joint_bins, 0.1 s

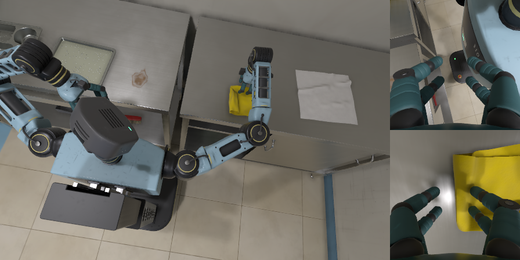R joints 92 61 -76 69 -95 105 8, 523 -448 926, -1 0 -100, -100 -1 1, 44, tips 19 -30 131, 19 30 131, -19 30 131, -19 -30 132. L joints 114 56 -51 128 -29 87 -101, 193 78 1141, -15 -56 -82, -96 26 0, 36, tips 19 26 131, 19 -26 131, -19 -26 131, -19 26 131. Torso joints 570. Camera -83 -220 1822, 36 -3 -93, 16 -98 9

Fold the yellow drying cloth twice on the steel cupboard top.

133 127 129 126 128 134 127 102 128 128 128 128 128 128 128 128 128 128 128 128 128 128 128 128 128 128 128 81 128 128 128 128 128 128 128 128 128 128 128 128 128
